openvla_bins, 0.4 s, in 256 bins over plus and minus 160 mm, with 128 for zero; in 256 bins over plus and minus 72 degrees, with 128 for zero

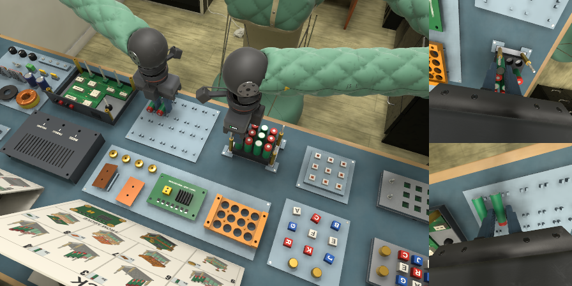R -144 -104 863, 2 52 86, 93 31 -21, 23. L 61 -21 735, 2 52 86, 37 -80 48, 17. Base. Camera 698, -1 -52 -86

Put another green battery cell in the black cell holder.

128 128 128 128 128 128 53 128 130 131 128 128 128 0 128 128 128
